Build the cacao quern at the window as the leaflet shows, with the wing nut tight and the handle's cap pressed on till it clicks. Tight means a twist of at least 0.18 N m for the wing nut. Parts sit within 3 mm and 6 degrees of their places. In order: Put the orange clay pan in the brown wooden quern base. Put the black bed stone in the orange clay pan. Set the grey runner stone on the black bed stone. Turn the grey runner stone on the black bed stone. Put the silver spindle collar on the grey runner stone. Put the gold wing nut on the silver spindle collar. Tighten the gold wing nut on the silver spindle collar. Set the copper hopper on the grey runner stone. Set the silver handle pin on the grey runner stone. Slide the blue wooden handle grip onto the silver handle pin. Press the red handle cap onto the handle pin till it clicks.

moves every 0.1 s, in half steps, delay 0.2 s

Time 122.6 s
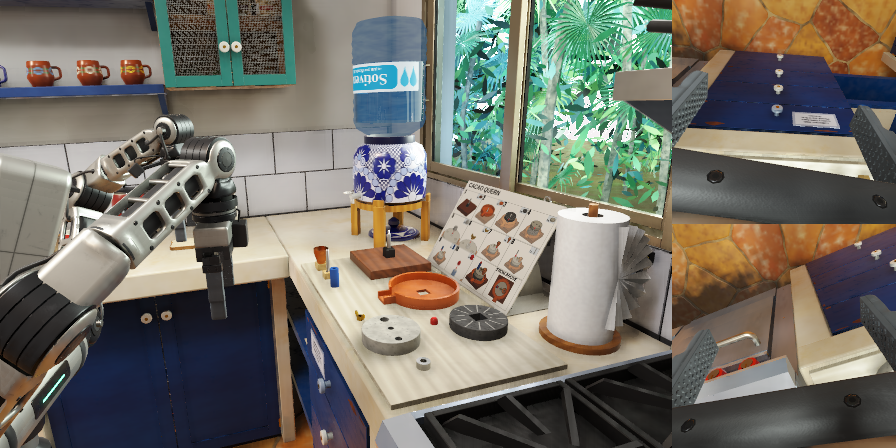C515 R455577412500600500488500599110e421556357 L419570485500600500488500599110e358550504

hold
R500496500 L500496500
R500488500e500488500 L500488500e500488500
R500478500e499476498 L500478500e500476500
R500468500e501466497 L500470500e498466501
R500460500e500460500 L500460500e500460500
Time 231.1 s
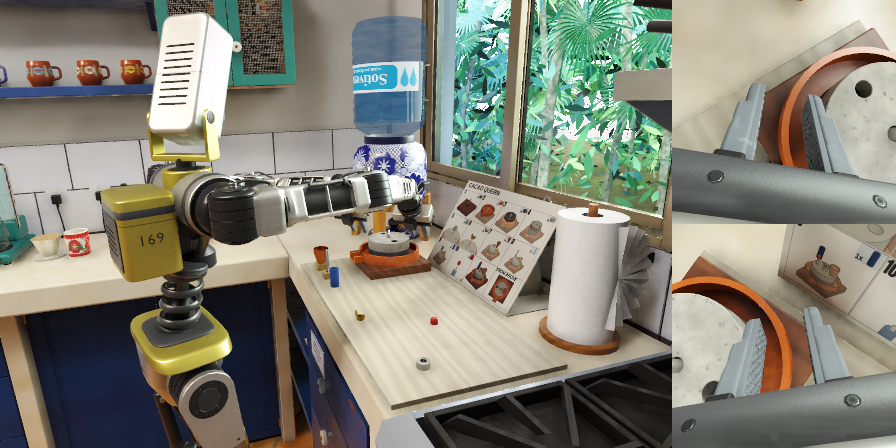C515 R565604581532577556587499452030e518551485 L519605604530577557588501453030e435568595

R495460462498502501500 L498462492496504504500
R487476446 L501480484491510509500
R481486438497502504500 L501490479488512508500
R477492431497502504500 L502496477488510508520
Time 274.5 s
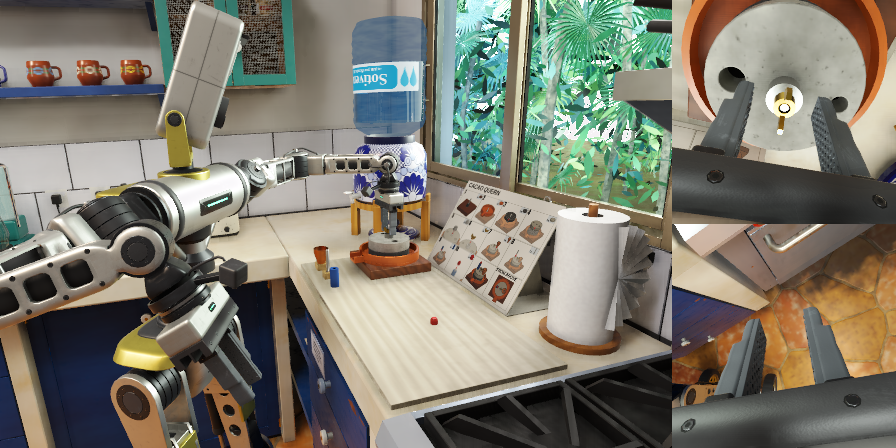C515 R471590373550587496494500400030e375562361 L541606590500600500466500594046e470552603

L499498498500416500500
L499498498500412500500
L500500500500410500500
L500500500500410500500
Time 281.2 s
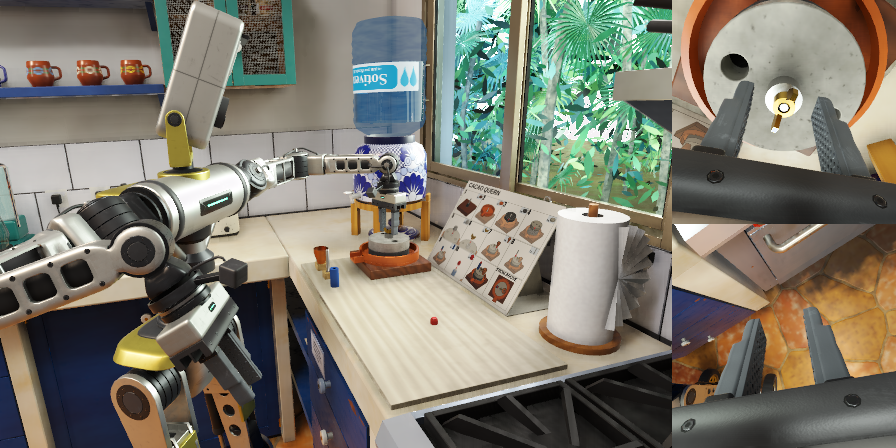C515 R471590373550587496494500400030e375562361 L541606590500600500439500579046e470552603

L500500500500410500500
L500500500500410500500
L500498500500410500500
L500498500500410500500
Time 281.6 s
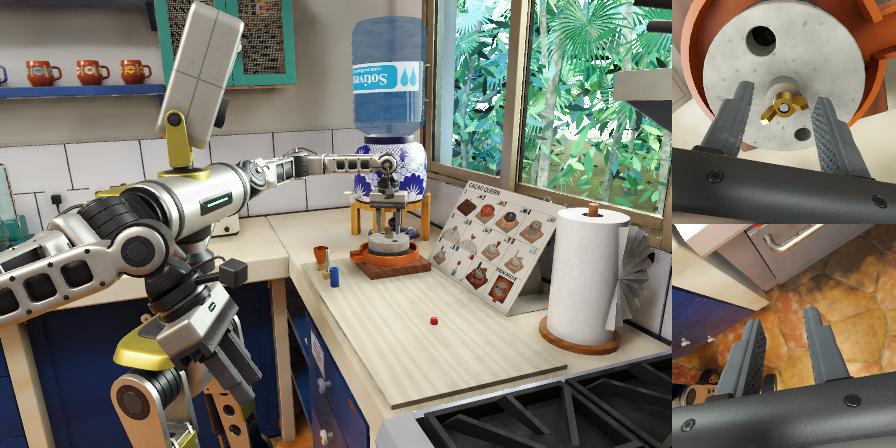C515 R471590373550587496494500400030e375562361 L541606590500600500403500523046e470552603

L500500500500410500500
L500500500500410500500
L500500500500412500500
L500500500500412500500
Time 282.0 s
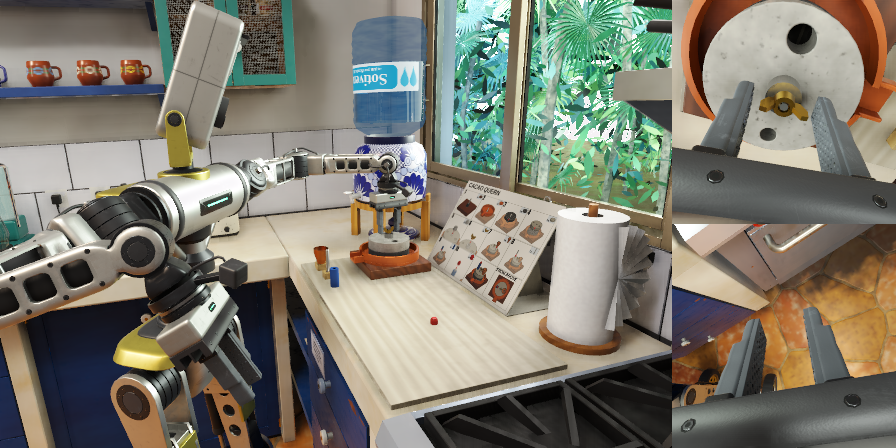C515 R471590373550587496494500400030e375562361 L541606590500600500411500455046e470552603

L500500500500410500500
L500500500500410500500
L500500500500410500500
L500500500500416500500
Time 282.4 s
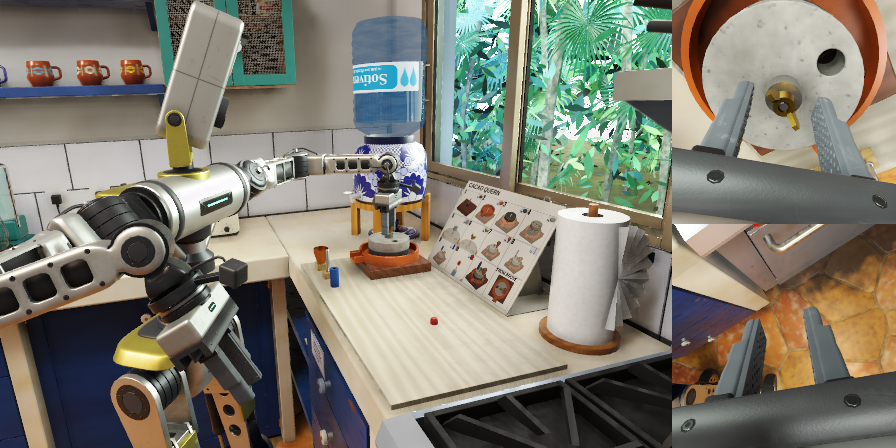C515 R471590373550587496494500400030e375562361 L541606590500600500459500409046e470552603

L500500500500432500500
L500500500500454500500
L500500500500478500500
hold
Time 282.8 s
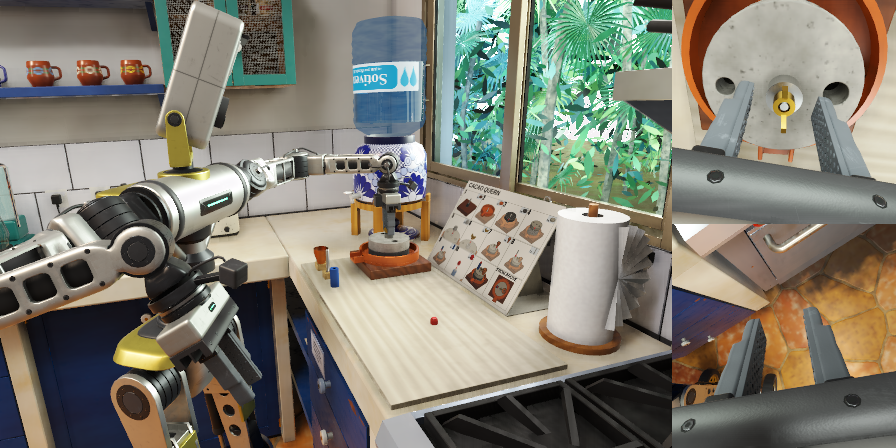C515 R471590373550587496494500400030e375562361 L541606590500600500524500403046e470552603

hold
L500500500500500500460
L500500500500500500460
L500500500500500500460
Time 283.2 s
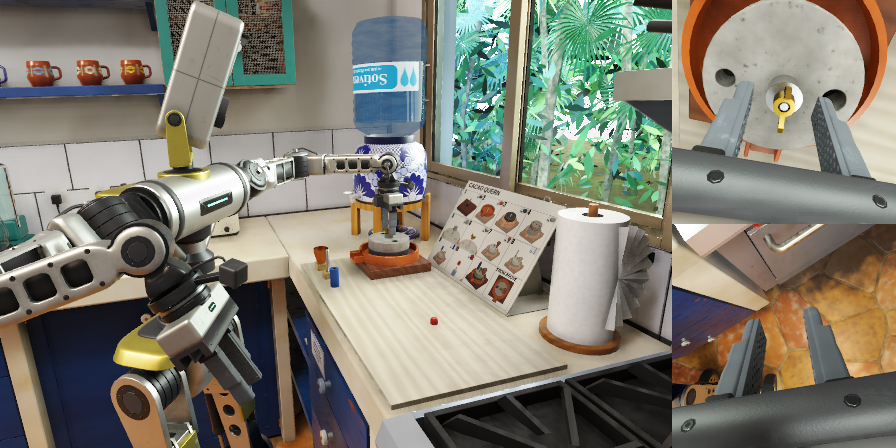C515 R471590373550587496494500400030e375562361 L541606590500600500529500404046e470552603

hold
hold
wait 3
L500500500500508500500
L500502500500528500500
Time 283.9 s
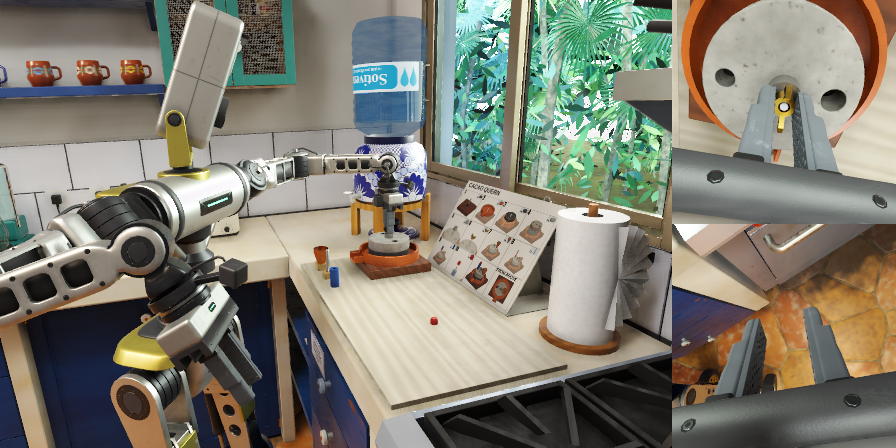C515 R471590373550587496494500400030e375562361 L541606590500600500530500404015e470552603

L500504500500550500500
L500504500500572500500
L500506500500586500500
L500506500500590500500
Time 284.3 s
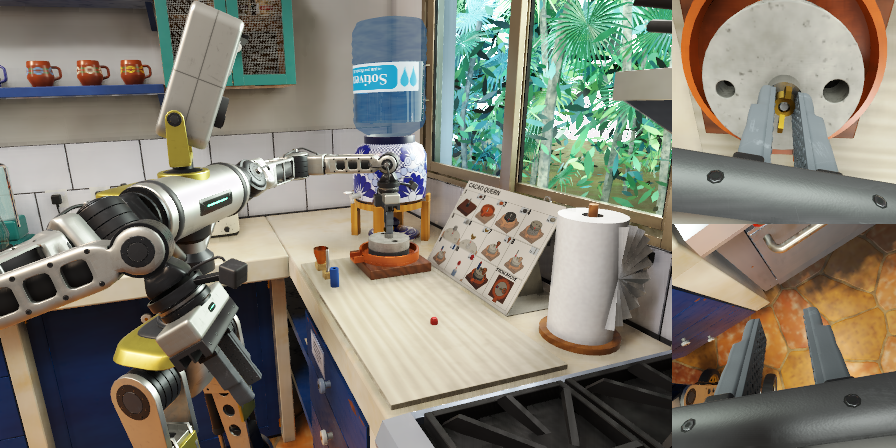C515 R471590373550587496494500400030e375562361 L541606590500600500502500400015e470552603

L500504500500590500500
L500504500500590500500
L500504500500590500500
L500504500500590500500
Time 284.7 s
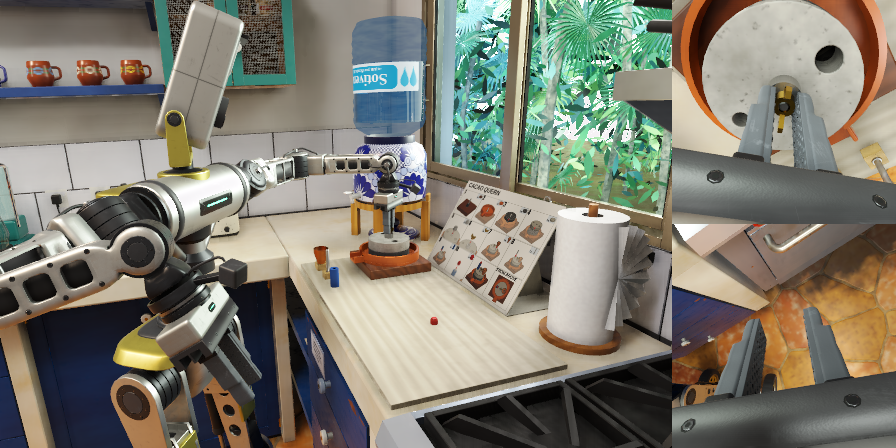C515 R471590373550587496494500400030e375562361 L541606590500600500439500421015e470552603

L500504500500590500500
L500504500500590500500
L500504500500592500500
L500504500500592500500
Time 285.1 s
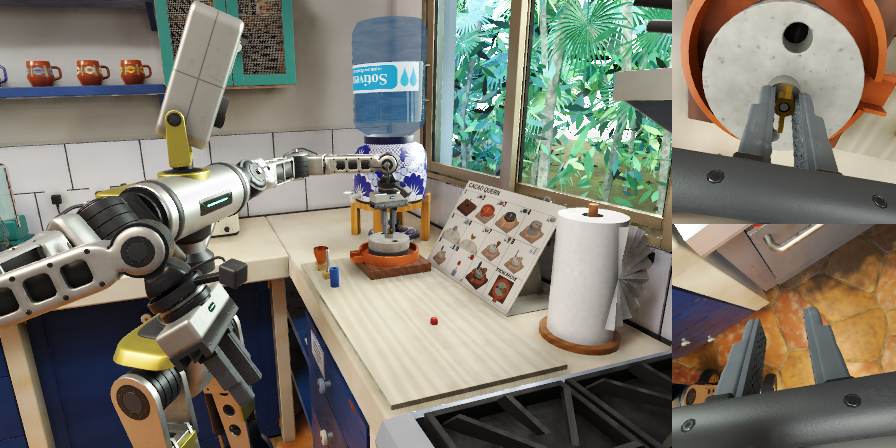C515 R471590373550587496494500400030e375562361 L541606590500600500402500478015e470552603

L500504500500590500500
L500504500500590500500
L500506500500590500500
L500504500500590500500
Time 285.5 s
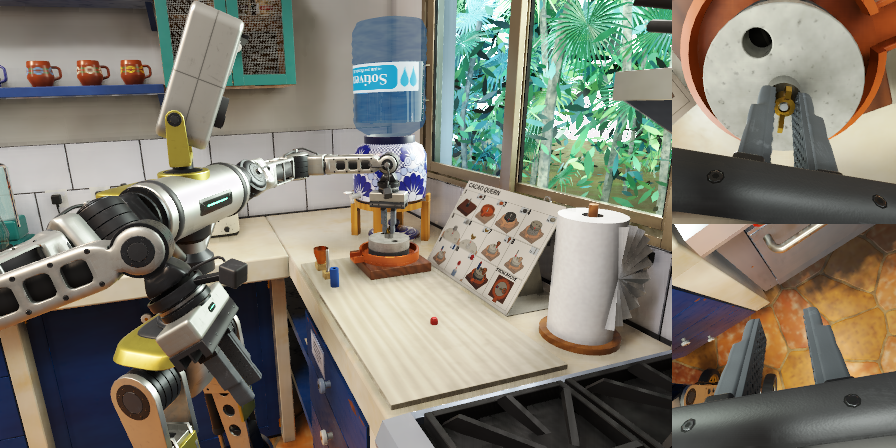C515 R471590373550587496494500400030e375562361 L541606590500600500411500545015e470552603

L500504500500584500500
L500504500500570500500
L500504500500548500500
L500504500500522500500
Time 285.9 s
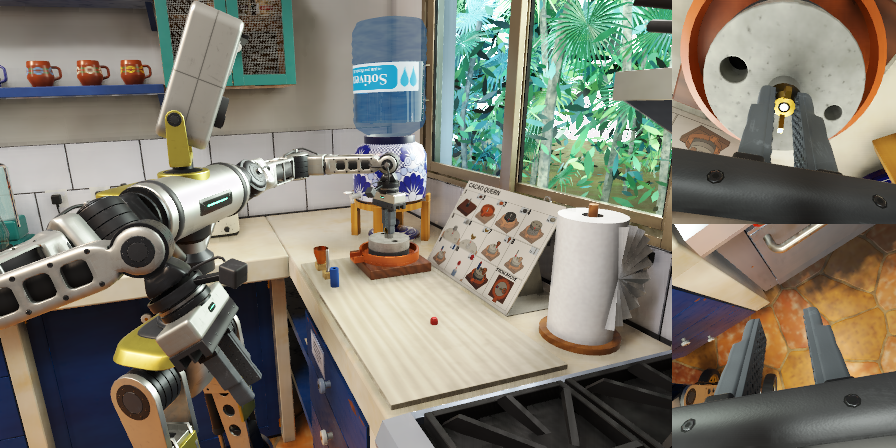C515 R471590373550587496494500400030e375562361 L541606590500600500456500590015e470552603

L500504500500506500500
hold
hold
L500504500500500500531
hold
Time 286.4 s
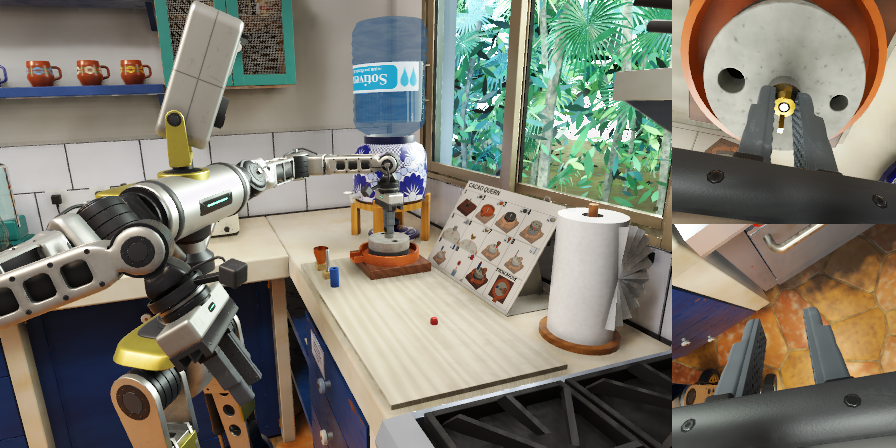C515 R471590373550587496494500400030e375562361 L541606590500600500471500596015e470552603

hold
hold
L500500500500492500500
L500500500500472500500
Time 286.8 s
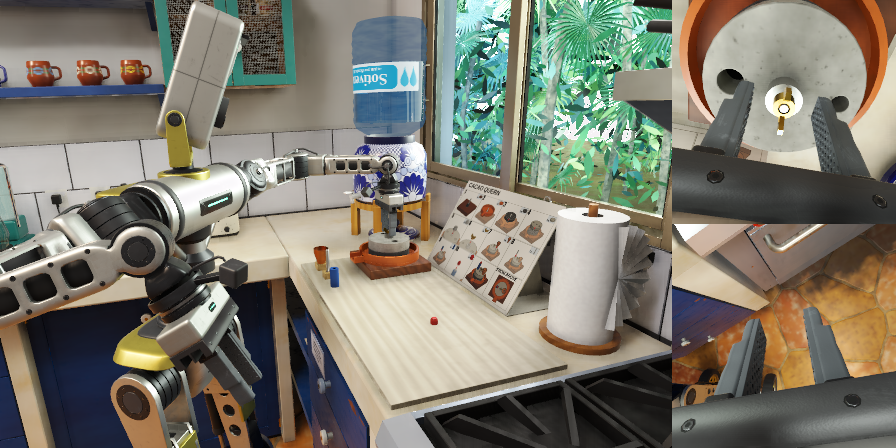C515 R471590373550587496494500400030e375562361 L541606590500600500471500596046e470552603

L500498500500450500500
L500498500500430500500
L500498500500416500500
L500500500500410500500
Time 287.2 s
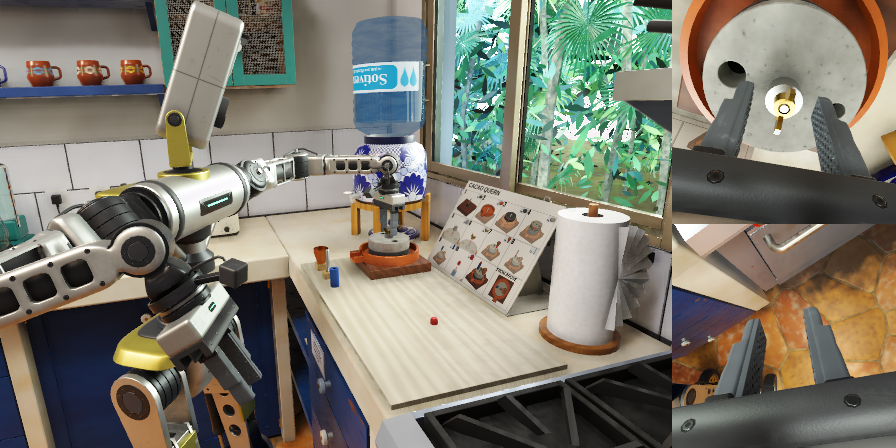C515 R471590373550587496494500400030e375562361 L541606590500600500452500588046e470552603

L500500500500410500500
L500500500500410500500
L500500500500410500500
L500500500500410500500
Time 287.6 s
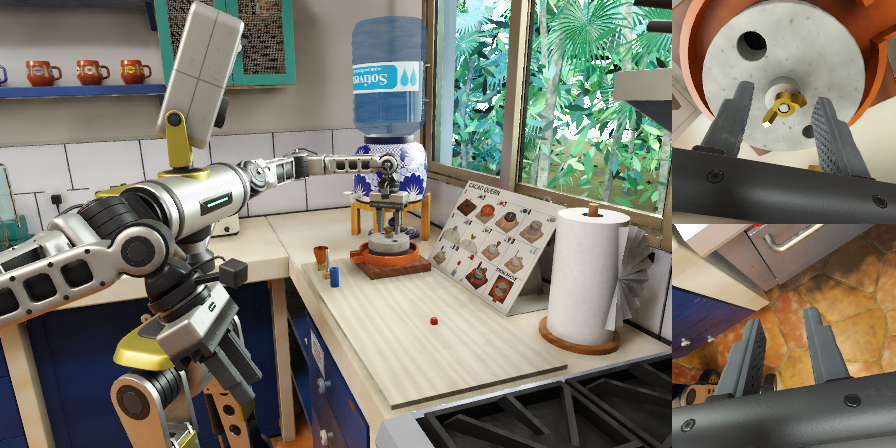C515 R471590373550587496494500400030e375562361 L541606590500600500408500539046e470552603

L500500500500410500500
L500500500500410500500
L500498500500410500500
L500498500500412500500
